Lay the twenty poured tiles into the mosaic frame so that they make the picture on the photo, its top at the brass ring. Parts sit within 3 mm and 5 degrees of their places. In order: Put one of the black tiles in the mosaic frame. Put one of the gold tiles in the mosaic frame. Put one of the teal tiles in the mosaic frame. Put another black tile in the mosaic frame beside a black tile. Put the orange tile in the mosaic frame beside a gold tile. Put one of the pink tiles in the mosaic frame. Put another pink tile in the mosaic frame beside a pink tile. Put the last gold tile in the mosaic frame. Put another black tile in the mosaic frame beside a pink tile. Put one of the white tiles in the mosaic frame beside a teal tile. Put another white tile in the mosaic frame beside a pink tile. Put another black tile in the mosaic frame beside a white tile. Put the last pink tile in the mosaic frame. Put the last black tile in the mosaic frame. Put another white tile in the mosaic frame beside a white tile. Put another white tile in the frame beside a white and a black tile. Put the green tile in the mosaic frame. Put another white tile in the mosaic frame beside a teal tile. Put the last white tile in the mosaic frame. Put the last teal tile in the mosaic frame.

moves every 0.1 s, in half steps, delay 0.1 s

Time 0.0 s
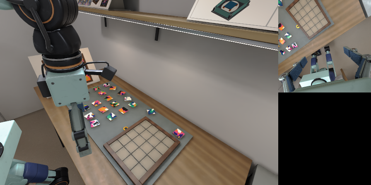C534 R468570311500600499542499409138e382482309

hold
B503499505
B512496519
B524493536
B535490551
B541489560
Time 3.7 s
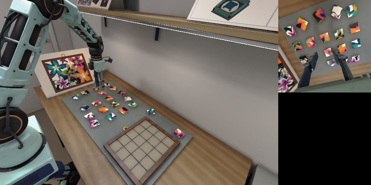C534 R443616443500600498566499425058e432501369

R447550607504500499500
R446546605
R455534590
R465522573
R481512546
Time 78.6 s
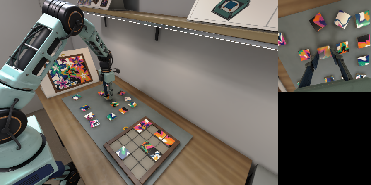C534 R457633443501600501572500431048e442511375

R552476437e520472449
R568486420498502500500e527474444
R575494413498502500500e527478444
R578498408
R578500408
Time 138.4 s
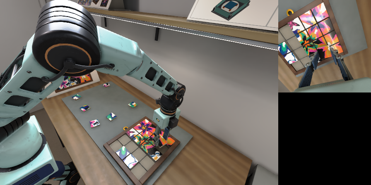C534 R537630349501600500580499560048e473513310

R511510487500482498500
R503508497
R500504500
hold
R500502500
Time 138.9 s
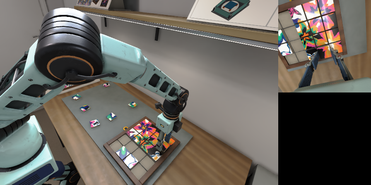C534 R539632347501600500572499569048e475515307

hold
hold
hold
R500506498
R498514499
R498514499
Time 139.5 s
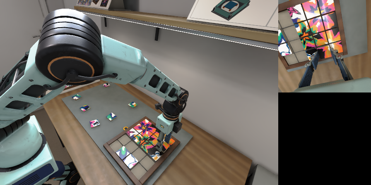C534 R539633346502600500572499569048e475516307

R500510500
R500506500
hold
R500502500500498500500
hold
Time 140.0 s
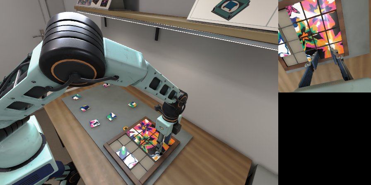C534 R539635346501600500572499569048e476517307

R500502500500500500500
R500502500500500500514
R500502500500500500510
hold
hold
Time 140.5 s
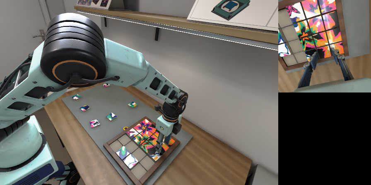C534 R539635347501600500572500570058e476517308

hold
hold
R500490498
R500476498
R500462500
R500460502500500502500
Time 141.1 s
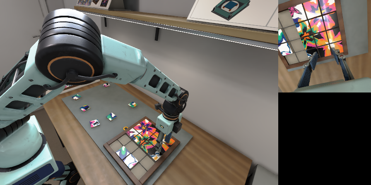C534 R538632346501600500572500570058e475516307

R502466501
R502478500
R500488500
hold
hold
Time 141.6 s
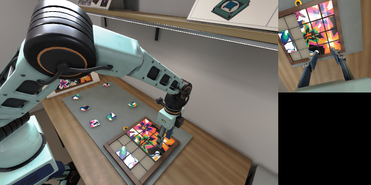C534 R538625346500600500572500569058e473513307

hold
B499501500
B499505500
B498511500
B497516500
B496521500
B496525500
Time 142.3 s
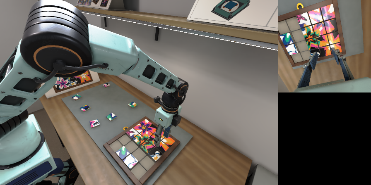C534 R536625348500600500572500570058e469513309

B495529500
B494532500
R500500500 B493535500
B493536500
B494536501
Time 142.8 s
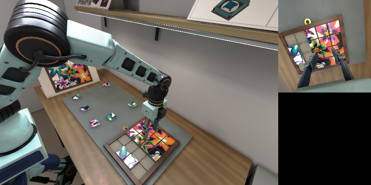C534 R522625359500600500572500570058e456513319

B494535501
B494533500
B494531500
B495529500
B496526500
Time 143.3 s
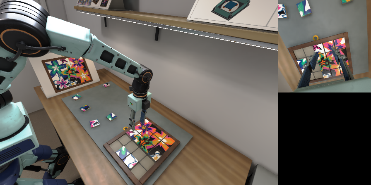C534 R506625370500600500572500570058e441513331

B496521500
B497516500
B498511500
B499506500
hold
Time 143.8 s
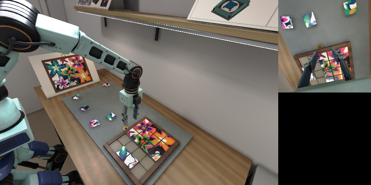C534 R498625377500600500572500570058e432513338

hold
hold
hold
R496500509
R489502523
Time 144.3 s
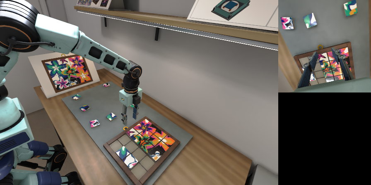C534 R497625377500600500572500570058e432513338

R473504555
R458506585
R449508606
R444508613500502500500
R443510616
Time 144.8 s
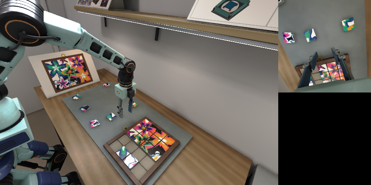C534 R489627395500600500572500570058e431511347

R443508616
R442506620
R442504620e500514566
R444502618e498516566
R445500615500502500500e494518572
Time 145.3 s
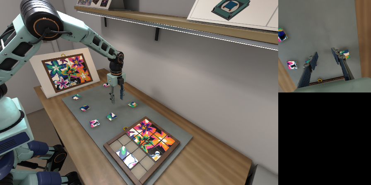C534 R473628427500600500572500569058e431513366

R445500617e492522574
R444500618
R444500618502500500500
R442502618
R443506616
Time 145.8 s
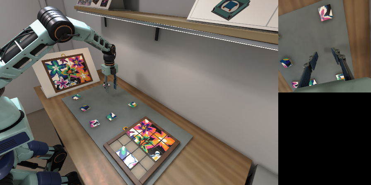C534 R458628460500600499573500568058e428520387

R445512615
R453516599
R462518578
R478518549
R490516525502502500500
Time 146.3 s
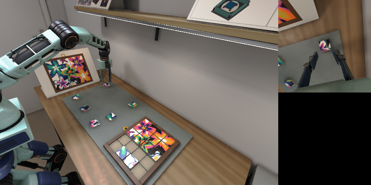C534 R444632488500600499573500568058e421533409

R498512509
hold
R500504500
hold
hold
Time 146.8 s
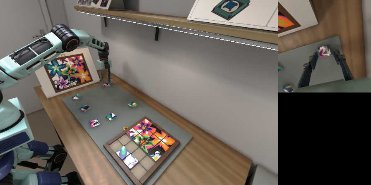C534 R443634491501600500574500567058e420536412

hold
hold
R500512498
R501524496
R501524496
R502514500
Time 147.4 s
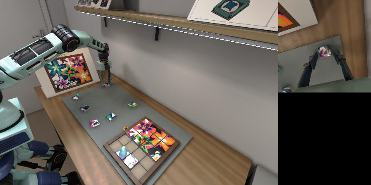C534 R443637491501600500574500567058e420536412

R500506500
hold
hold
hold
R500498502500500498482
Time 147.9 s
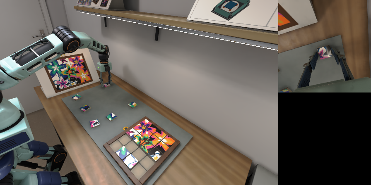C534 R443639490501600500574500567058e421537412

hold
R500500500
hold
hold
hold
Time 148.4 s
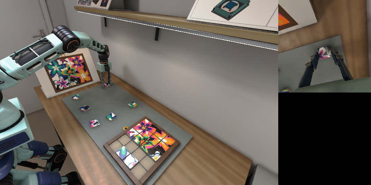C534 R443639490501600500574499567048e420537412

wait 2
R500488500
R500474498
R502462491500504500500
R509460477500512502500e508470473
R523464445500528502500e516454450
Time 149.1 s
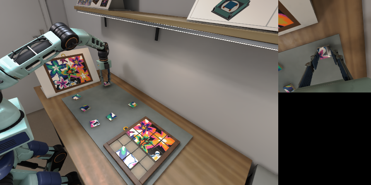C534 R443633489502600500575499566048e420534411

R535474412500544502500
R542484390500556502500
R546492381498564500500
R548498380498564500500
R549500378498564500500
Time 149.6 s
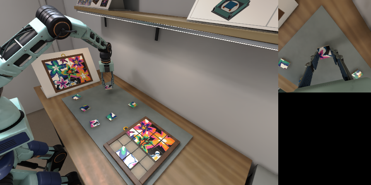C534 R453628466501600501596499529048e423518393

R549500376499564502500
R547500378499564502500
R547500378498564500500
R547500376498564500500e496474443
R548498380500562500500
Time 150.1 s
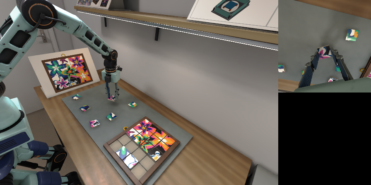C534 R467628429501600500593499463048e421507376

R549500378500562500500
R547500378498564500500
R547500378498564500500
R548500380498562500500
R549500376498564500500
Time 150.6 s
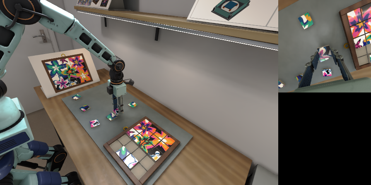C534 R478628399500600500560500420048e421502363

R549498376500564500500
R547500378500564498500
R548500380498562499500
R548500380498562500500e519516460
R547500378500562500500
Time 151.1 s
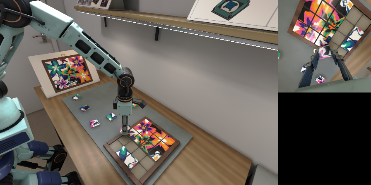C534 R493628362500600500497500400048e424504353

R547502378500564498500
R548504380500562498500
R547506385498560499500
R540508397498552500500
R531510420500542498500
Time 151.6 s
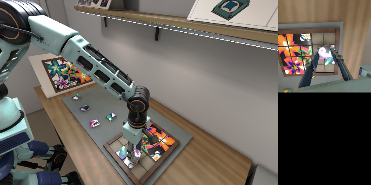C534 R506629329500600500442500419048e431512343

R520512449500528498500
R511510477498514499500
R504508491
R501504498
hold
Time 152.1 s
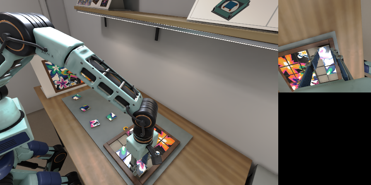C534 R509632319500600499428499430048e435517339

hold
hold
R500500500502500500500
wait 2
R498510499500500502500
R497518497
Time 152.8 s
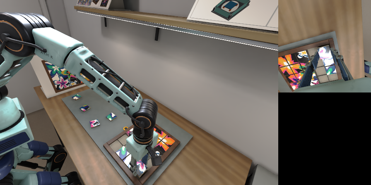C534 R509632319501600500428500430048e435517338

R500518498
R500512500
R500510500
R500508500
hold
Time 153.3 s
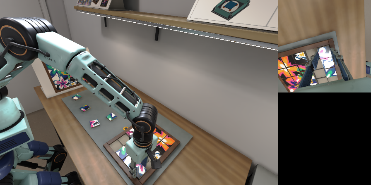C534 R509636319500600500428500430048e437520338

hold
R500502502500500500515
R500502502500500500510
hold
hold
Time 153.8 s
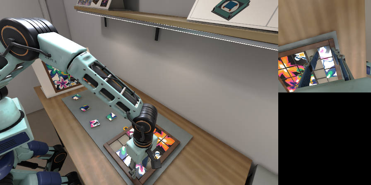C534 R509636319500600500428499430056e437520338

hold
hold
R500492498
R498482500
R493474506502496500500
R484470517502490500500
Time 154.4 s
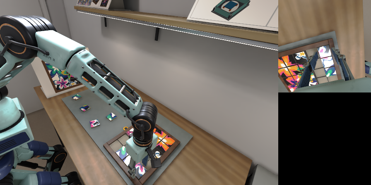C534 R509634319500600500429500430058e436519338

R462472539500478500500
R440480563500464500500
R425488579500456500500
R418494583500452502500
R415498588500450502500e450454521
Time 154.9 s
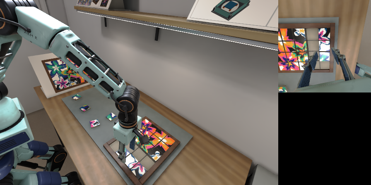C534 R497629332500600500448500415058e426507343

R417500585498450500500e451460519
R417500585500450500500
R417500587500450502500
R417500585500450502500
R417502587500450502500
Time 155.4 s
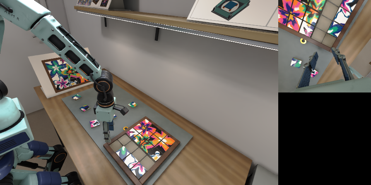C534 R472629358501600499499499400058e412495349

R415506586500450502500
R418512583500452502500
R430516572500458502500
R445518558500468502500
R464518538500480502500
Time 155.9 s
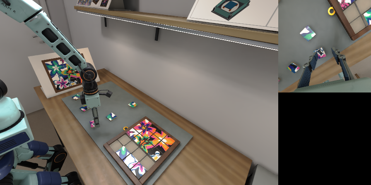C534 R452631378501600499538499408058e403491356

R482518519500490502500
R493514506
R498506500
R500502500
hold
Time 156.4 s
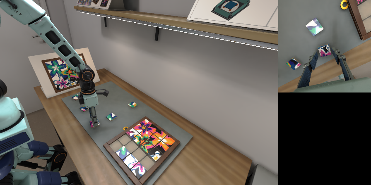C534 R447635384500600499548499412058e405491359

hold
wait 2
R502512500
R502524500
R502522500
R500512500
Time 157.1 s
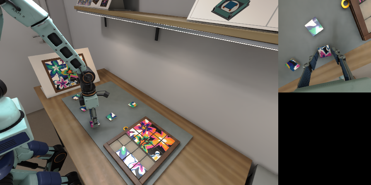C534 R447637384500600499547500412058e407493360

R500506500
hold
hold
R500500500500498500482
hold
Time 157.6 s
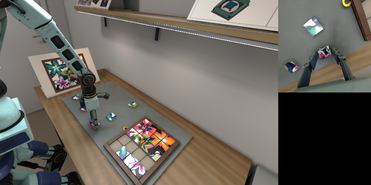C534 R447639384500600499547500412058e409494360

R500500500500500500500
hold
hold
hold
R500500500500500500491
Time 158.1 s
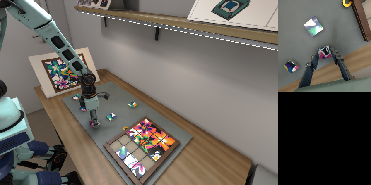C534 R447639384500600499548500412048e409494360

hold
hold
hold
hold
R500486500
R502472500
